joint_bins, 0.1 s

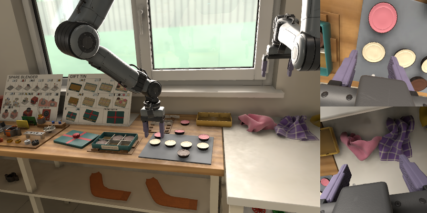R joints -17 1 0 123 8 -96 -8, 361 -262 274, 17 0 -98, 0 -100 0, 94. L joints -37 24 -15 102 -17 -58 42, 139 254 55, 0 0 -100, 0 -100 0, 60. Torso joints 759. Base. Camera -700 4 488, 91 24 -33, 23 -97 -6

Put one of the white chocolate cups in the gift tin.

128 128 128 128 128 128 128 255 130 128 126 124 130 130 127 162 128 128 128 128
